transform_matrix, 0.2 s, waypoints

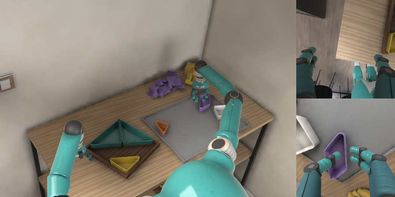R 497 -633 65, -11 -8 -99, 80 58 -14, 20, tips 0 -19 145, 12 18 146, -12 18 147. L 468 275 210, 0 0 -100, 0 -100 0, 126, tips 0 75 145, 12 -74 147, -12 -74 147. Base. Camera -380 828 1469, 50 -57 -65, -71 -70 7
right matrix: -0.586 0.803 -0.113 0.497 0.810 0.580 -0.082 -0.633 -0.001 -0.140 -0.990 0.065; gripper: 0.020; thumb: 0.000 -0.019 0.145; index: 0.012 0.018 0.146; middle: -0.012 0.018 0.147
left matrix: 1.000 0.001 0.000 0.468 0.001 -1.000 0.000 0.275 0.000 0.000 -1.000 0.210; gripper: 0.126; thumb: 0.000 0.075 0.145; index: 0.012 -0.074 0.147; middle: -0.012 -0.074 0.147
base: 0.000 0.000 0.000

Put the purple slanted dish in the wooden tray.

right matrix: -0.586 0.803 -0.112 0.495 0.810 0.580 -0.081 -0.634 0.000 -0.138 -0.990 0.053; middle: -0.012 0.018 0.146
